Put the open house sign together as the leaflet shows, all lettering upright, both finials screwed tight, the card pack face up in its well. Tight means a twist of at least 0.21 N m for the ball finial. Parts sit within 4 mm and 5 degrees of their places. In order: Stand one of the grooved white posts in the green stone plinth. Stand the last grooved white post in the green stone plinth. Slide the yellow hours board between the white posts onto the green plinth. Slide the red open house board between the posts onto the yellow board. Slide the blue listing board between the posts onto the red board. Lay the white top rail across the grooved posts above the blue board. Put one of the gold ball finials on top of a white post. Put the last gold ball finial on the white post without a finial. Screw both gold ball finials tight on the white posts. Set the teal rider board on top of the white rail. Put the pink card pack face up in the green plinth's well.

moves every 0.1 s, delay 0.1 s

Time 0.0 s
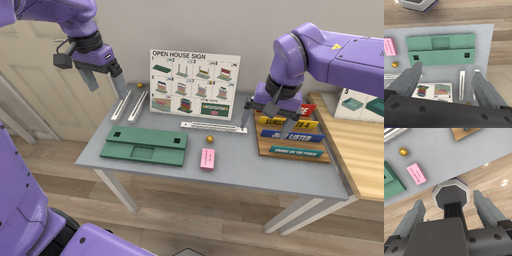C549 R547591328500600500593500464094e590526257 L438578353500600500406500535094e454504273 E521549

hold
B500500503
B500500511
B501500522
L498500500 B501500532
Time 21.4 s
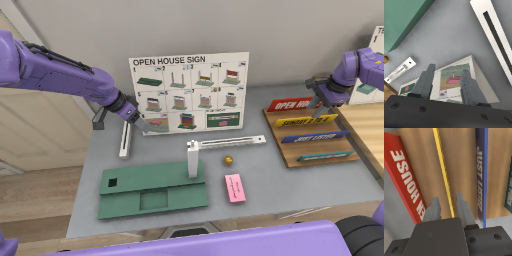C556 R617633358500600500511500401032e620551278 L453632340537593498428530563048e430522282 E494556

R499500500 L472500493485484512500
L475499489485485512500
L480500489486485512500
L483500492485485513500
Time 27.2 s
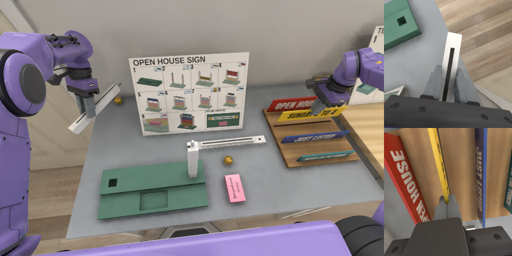C556 R617633358500600500512500401005e620551278 L406621344490588453413516547025e431541295 E494556

L497494485498523495500e508480490
L500496483497524495500
L502497482497524494500
L503498482496524494500
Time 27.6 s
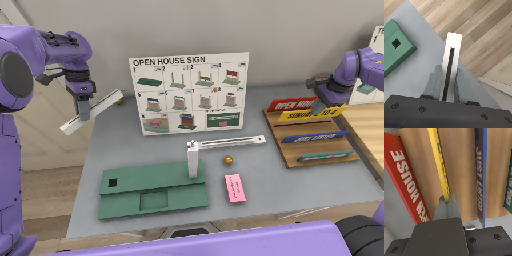C556 R617633358500600500512500401005e620551278 L404619339483587454430522568025e432534291 E494556

L504498483496523494500
L505499484495523495500
L505499485495523495500
L506499485495523495500
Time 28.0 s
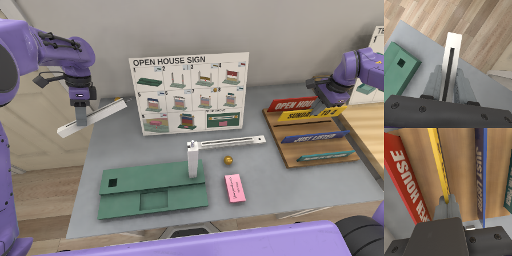C556 R617633358500600500512500401005e620551278 L406619333477587456453529583025e434528287 E494556

L506499486495523495500
L506499486494523495500
L505499487493523495500
L506500487493523495500
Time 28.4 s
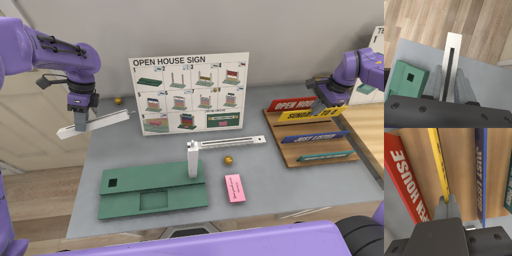C556 R617633358500600500512500401005e620551278 L408619329470586458479537591025e435523284 E494556

L506499487493523495500
L506500487492523495500
L506499488492522496500
L506499488492522496500
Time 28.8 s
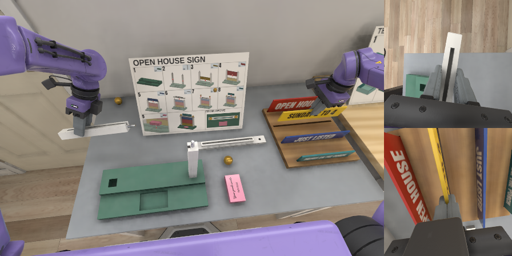C556 R617633358500600500512500401005e620551278 L410619324464584460505545589025e435520281 E494556

L506499489492522496500
L506499489491522496500
L507500489490522496500
L507500489490522497500
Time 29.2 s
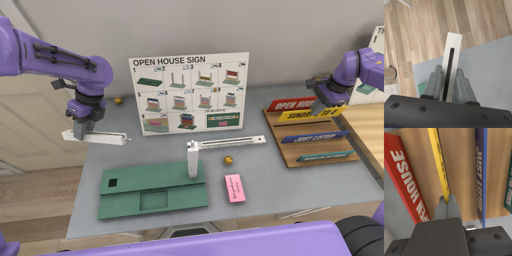C556 R617633358500600500512500401005e620551278 L412619321457582463530552580025e434518278 E494556

L507500489490522497500
L506499489489522497500
L506499489490521497500
L504499493492515498500
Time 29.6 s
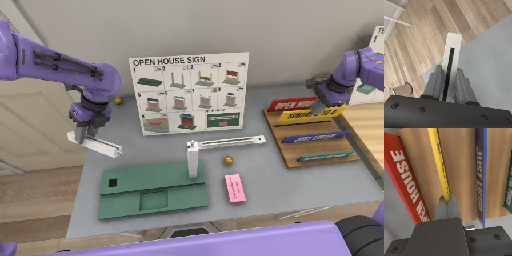C556 R617633358500600500512500401005e620551278 L414619317451580465550559563025e434516277 E494556

hold
hold
hold
hold
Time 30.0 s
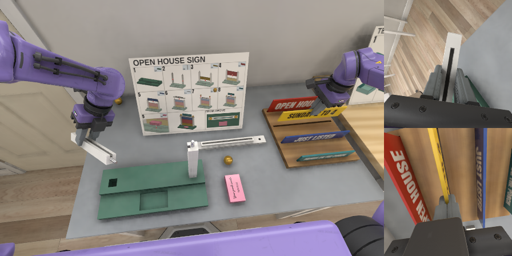C556 R617633358500600500512500401005e620551278 L415619316448578466559562552025e433516276 E494556

L502500496497507499500
L505500493493514498500
L506500490490519497500
L507499489488520497500
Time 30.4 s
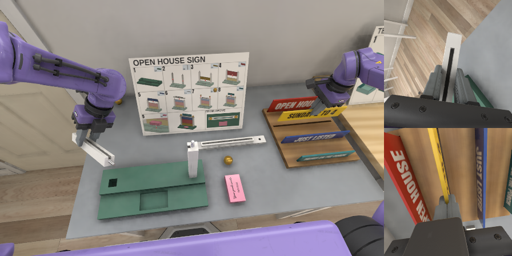C556 R617633358500600500512500401005e620551278 L416619315446578467563563546025e433515275 E494556

L507499490487520498500
L507499490487520498500
L507500490487520498500
L507500490486520498500
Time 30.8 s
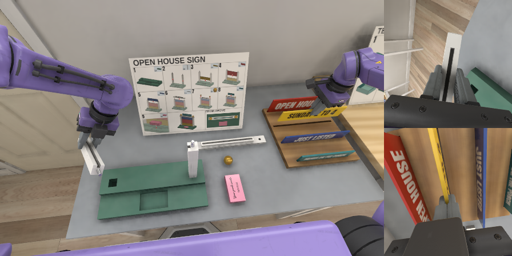C556 R617633358500600500512500401005e620551278 L418618311441575470573565521025e432515275 E494556

L507499490486520499500
L507499490486520499500
L507500490486520499500
L507500490485520499500
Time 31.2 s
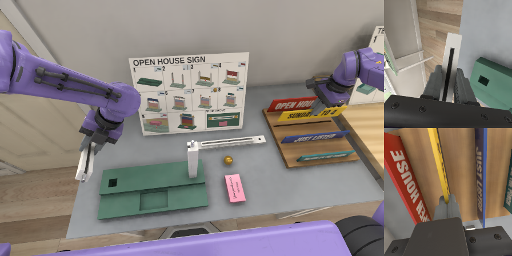C556 R617633358500600500512500401005e620551278 L420618308436572473575565493025e432515275 E494556

L506500490485519499500
L507500490484519499500
L507500490484518500500
L507500490484518500500
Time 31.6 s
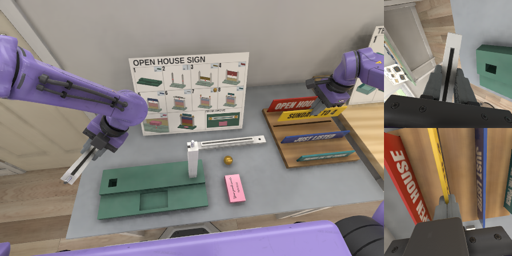C556 R617633358500600500512500401005e620551278 L423618305431568476572561465025e431515275 E494556

L507500490484518500500
L507500490484518500500
L507500490483518500500
L507500490483518501500
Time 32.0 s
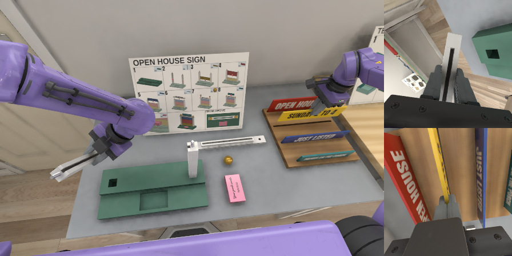C556 R617633358500600500512500401005e620551278 L425619302426564479562552441025e431516276 E494556

L507500490483517501500
L507501490483517501500
L507501491482517501500
L507501490482516501500
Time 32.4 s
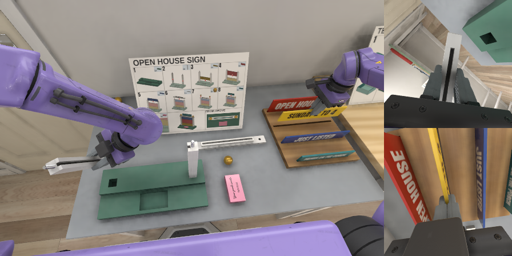C556 R617633358500600500512500401005e620551278 L427619298422559482547538421025e432518278 E494556

L507501490482516502500
L507502490482516502500
L507503490481515502500
L507504491482515502500
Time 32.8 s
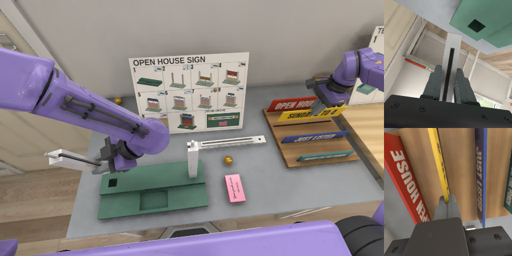C556 R617633358500600500512500401005e620551278 L430619295418555486530521407025e433520280 E494556

L506506492484512502500
L505509494488510502500
L503513496
L501515498497503500500
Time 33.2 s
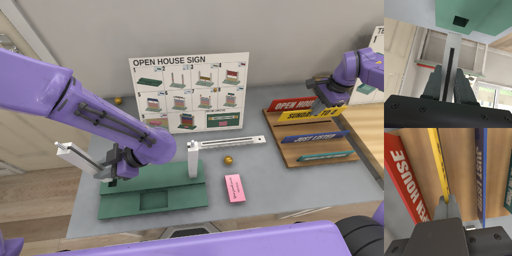C556 R617633358500600500512500401005e620551278 L432621293414550489515503401025e435523284 E494556

L500513499
hold
hold
L500501500500500500500
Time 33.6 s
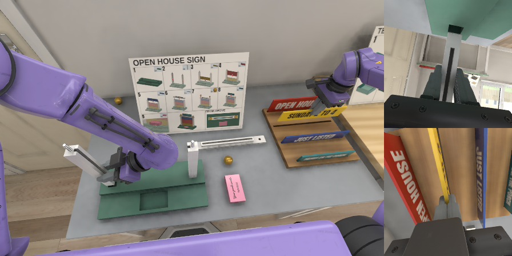C556 R617633358500600500512500401005e620551278 L432625292414550489512500401025e437526286 E494556

hold
L500500500
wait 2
L500503500
L500506500
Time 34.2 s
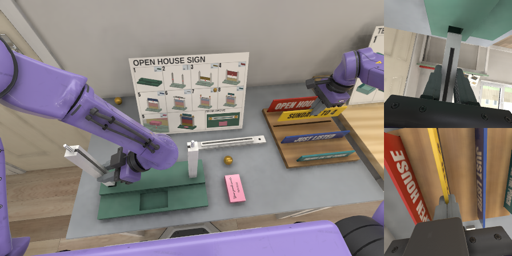C556 R617633358500600500512500401005e620551278 L432626292414550489512500401025e437527287 E494556

L500508500
L500508500
L500509499
L500510499
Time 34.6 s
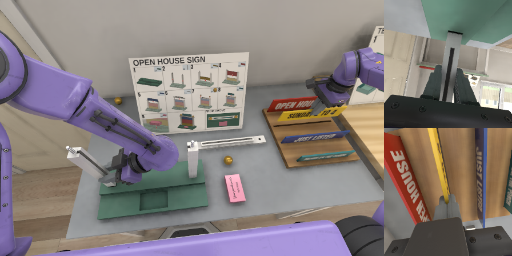C556 R617633358500600500512500401005e620551278 L432628292414550489512500401025e437528288 E494556

L500512499
L500515500
L500515500
L500514500
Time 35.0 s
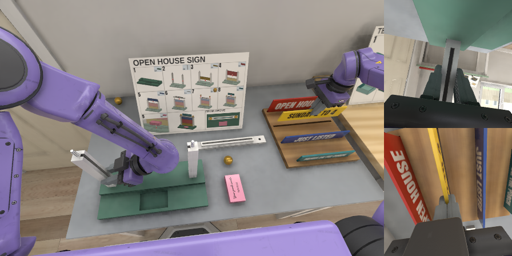C556 R617633358500600500512500401005e620551278 L432632292414550489512500401025e438531290 E494556

L500509500
hold
hold
hold
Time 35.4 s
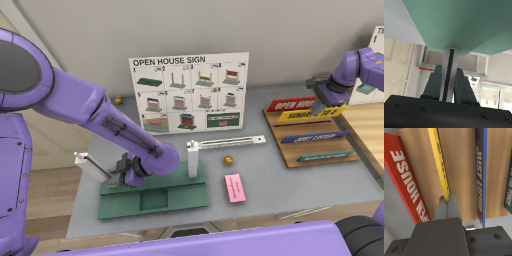C556 R617633358500600500512500401005e620551278 L432635292414550489512500401025e439534292 E494556

L500501500500500500523
hold
hold
hold
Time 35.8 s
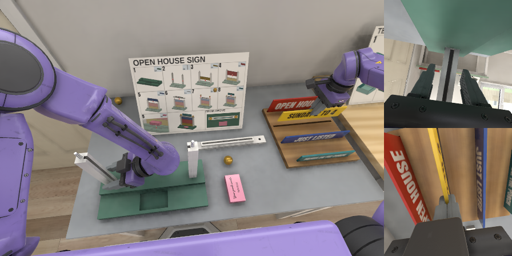C556 R617633358500600500512500401005e620551278 L433636292414550489512500401048e440535292 E494556

R498499499 L500499499500500499500
R492496497 L502498500500500497500
R482492493 L506496501501500493500
R467486487 L512494501502500487500
R454480482 L517491501502500481500e461486488
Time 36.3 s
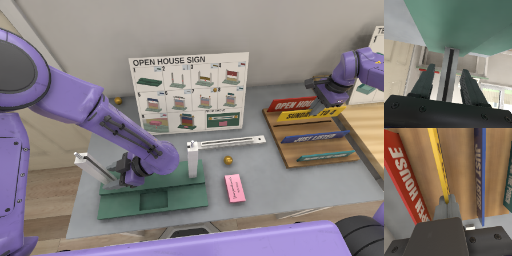C556 R614632357500600500512500401005e621551277 L433635292415552490512500401048e438534291 E494556

R444476478 L520488502503500477500e453486484
R440474476 L521487503503500476500e450488482
R438474476 L519486507503500478500
R438474475 L516486511503499482500
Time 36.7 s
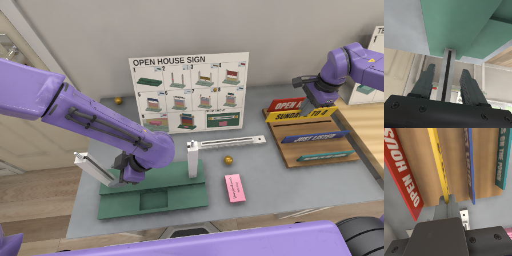C556 R598625350500600500512500401005e622547273 L439631293430571492512500401048e424529287 E494556

R438474476 L508486521505495487500
R438474475 L501488528507489490500
R438474476 L496491529509484492500
R437474476 L493496524511481493500
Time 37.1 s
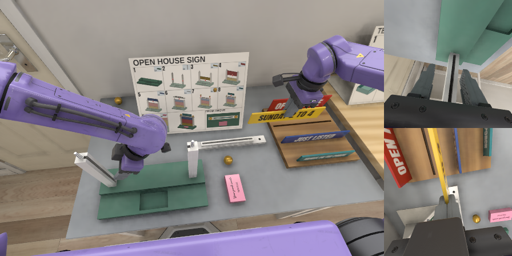C556 R578616342500600500512500401005e620542272 L443627299444582493517503402048e413527282 E494556

R437474476e479475511 L490498520512480494500
R437474476 L486498518513480494500
R437475476 L480497519513480494500
R437475477 L474496521512480494500
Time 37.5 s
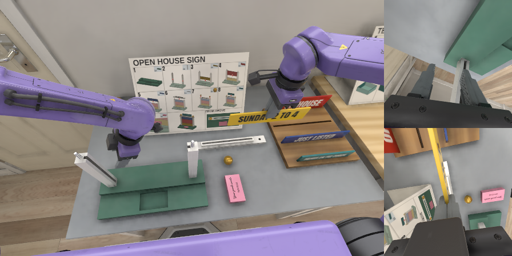C556 R557608334501600500512500401005e614534275 L440626306452587492539513409048e408527278 E494556

R436475477 L468494524512480494500e468505480
R436475477 L464493526512479493500
R436475477 L459492527513479494500
R436475477 L456491529513479494506
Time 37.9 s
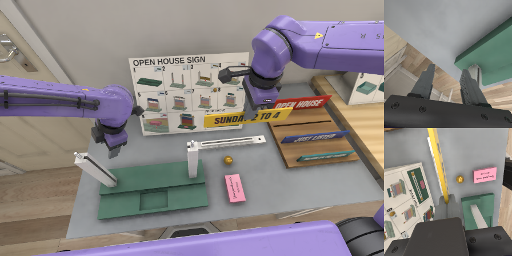C556 R537599327501600500511500401005e604527280 L431624314460592494561521423048e398528272 E494556

R436475477499499501500 L454490528513480494500
R436475476 L453489528512480494500
R435475476 L453490526512480494500
R435475475e451483506 L454491525512480494500e477514478
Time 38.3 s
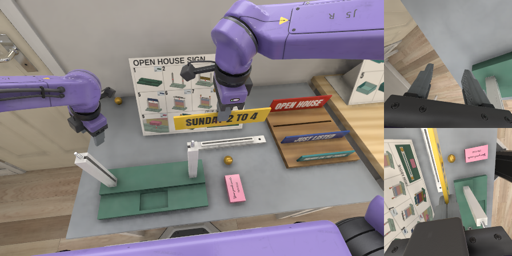C556 R516591319501600500512500401005e590520284 L416621323468595499578526444054e388531264 E494556

R436475475 L455491522513480494500e478515479
R436475474 L457491521513479494500e480515480
R437476472 L458492519513479494500
R437477471 L459492517512479494500
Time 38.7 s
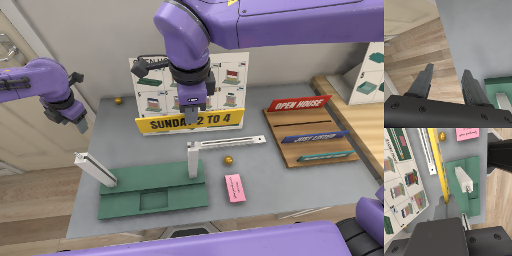C556 R496583311501600500512500401005e574514286 L401618331475597506591526468054e381535257 E494556

R439478470 L459493516512480494500
R441481470 L460493514512480494500
R451490474 L460493513513480494500
R463499479 L461493513513480494500
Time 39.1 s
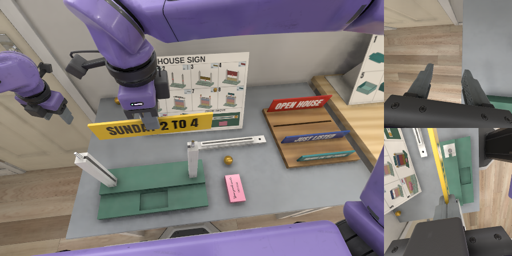C556 R476575302501600500512500401005e557512284 L387615336479597514597522494054e376539251 E494556

R478508487 L463493512512480494500
R489512494 L467493512510482495500
R497511498e495501500 L474495509508486496500
R499507500500500500500e497499499 L482496506506490498500
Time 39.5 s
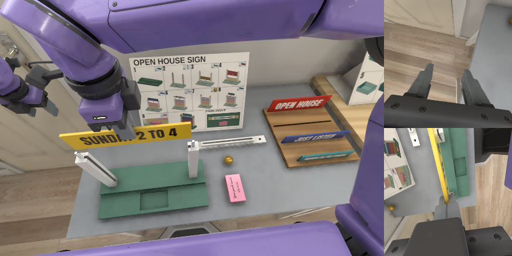C556 R466577296500600500512500401005e549513284 L374613341482596523597514519054e373543247 E494556

R500503500 L490498503e496506496
Le498504498
hold
hold
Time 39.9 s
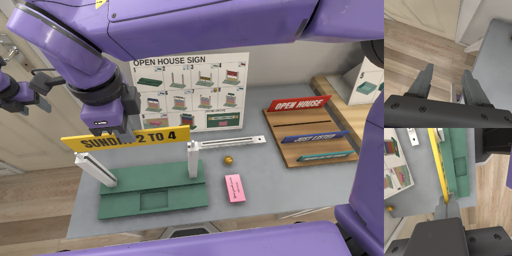C556 R466579296500600500512500401005e548513284 L370613342482595526596511528054e372545246 E494556

L500499500500500500500
hold
R500500500
R500502500500500501500
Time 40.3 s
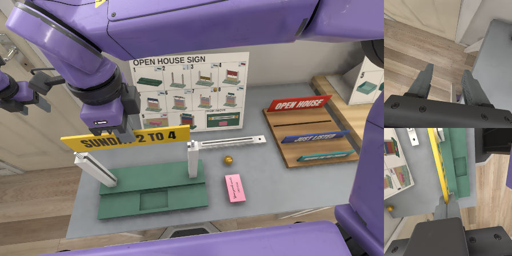C556 R466578296500600500512500401005e548513284 L369612342482595526595511528054e372545245 E494556

R500507501
R501513501
R501518500
R500521500
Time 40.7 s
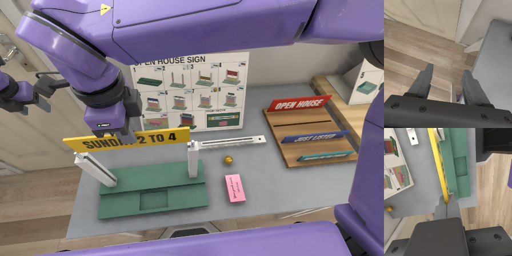C556 R466581297500600500512500401005e548513285 L369612342482595526595511528054e372545245 E494556

R500519499
R500514500
R500510500
R500508500
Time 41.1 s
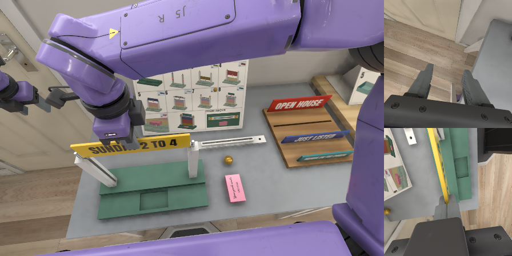C556 R466587296500600500512500401005e548515287 L369612342482595526595511528054e372545245 E494556

R500506500
R500504500
hold
hold
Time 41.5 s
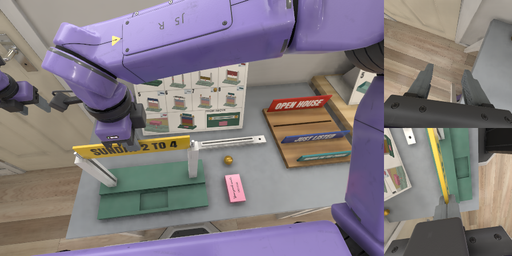C556 R466589297500600500512500401005e547515287 L369612342482595526595511528054e372545245 E494556

hold
R501509500
R501519500
R501533500
R500543500e491510510
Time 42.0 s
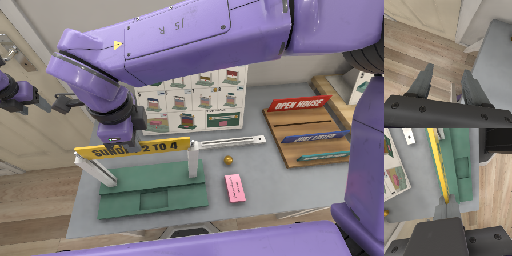C556 R466592297500600500512500401005e547516288 L369612342482595526595511528054e372545245 E494556

R500550499e488512511
R500553499e486514511
R500554499
R500554500
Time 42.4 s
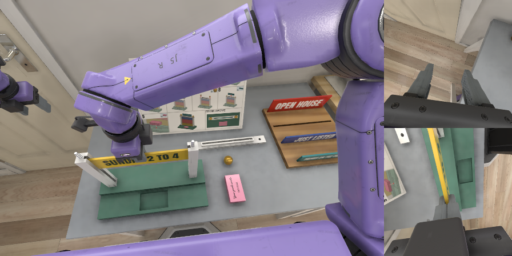C556 R466607296500600500512500401005e543520292 L369612342482595526595511528054e372545245 E494556

R500554500
R501553499
R501547500
R501539499e485515505
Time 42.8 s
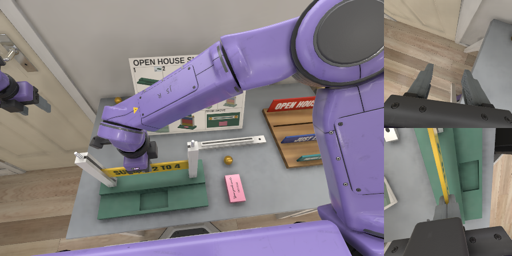C556 R466626297500600500512500401005e538527296 L369612342482595526595511528054e372545245 E494556

R500528500
R500520500
R500511500
R501505500500500500527
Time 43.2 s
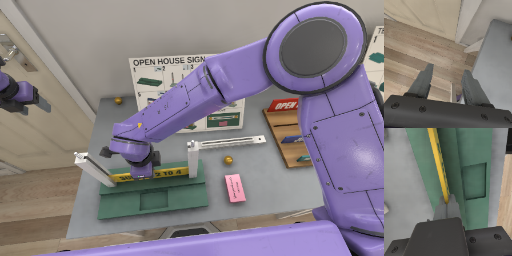C556 R466637296500600500512500401005e534532298 L369612342482595526595511528054e372545245 E494556

hold
hold
R500500500
R500498500
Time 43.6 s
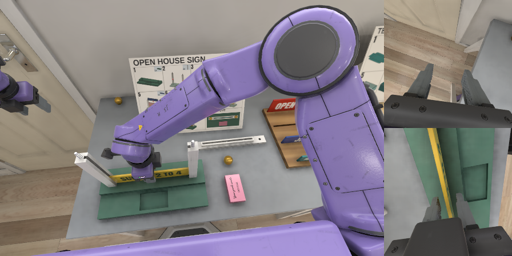C556 R466638296500600500512500401032e533532298 L369612342482595526595511528054e372545245 E494556

R500491500
R500482501
R504474506
R509470513
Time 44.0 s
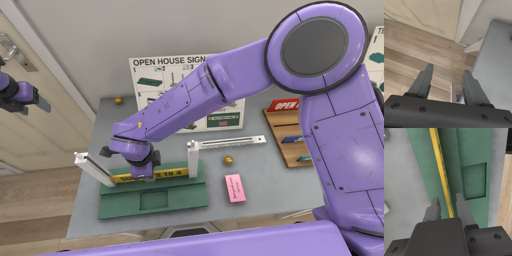C556 R466635297500600500512500401032e534531298 L369612342482595526595511528054e372545245 E494556

R519470528
R527472541
R535475551e538492504
R539478555
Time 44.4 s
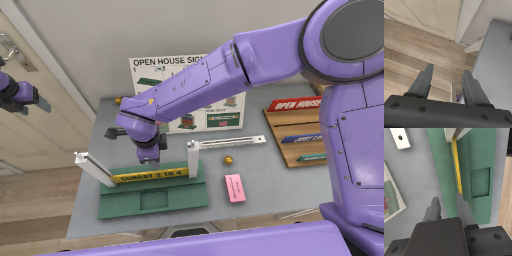C556 R472625306499600500512500401032e543528299 L369612342482595526595511528054e372545245 E494556

R545483553
R550487549
R555491543
R560494538e544497496
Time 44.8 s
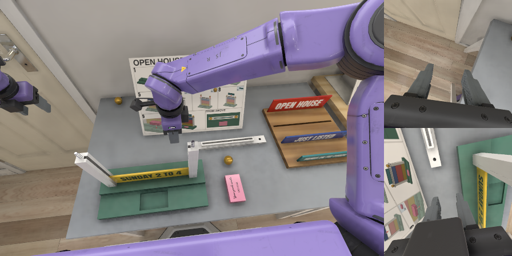C556 R487619324499600500512500401032e557526300 L369612342482595526595511528054e372545245 E494556

R563497533
R565498530
R567501526
R568503523
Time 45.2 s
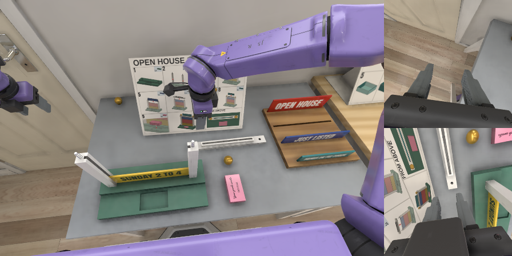C556 R507618335499600500512500401032e572526299 L369612342482595526595511528054e372545245 E494556

R569504520
R570505518e541504483
R570505518
R570505517
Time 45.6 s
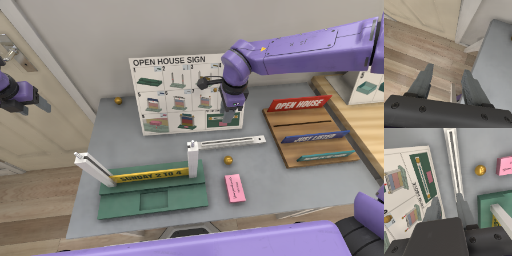C556 R530619342499600500512500401032e587528294 L369612342482595526595511528054e372545245 E494556

R569505518 L500500500
R569505519
R569504521
R569503522
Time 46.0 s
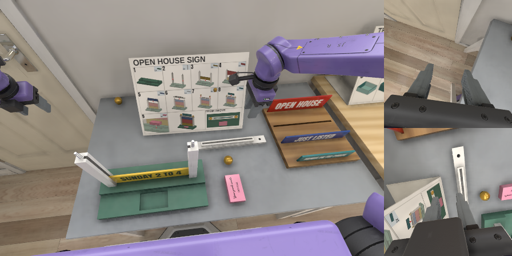C556 R553621349499600500512500401032e600531289 L369612342482595526595511528054e372545245 E494556

R569501525e517509491
R568501526
R567499528
R566499530
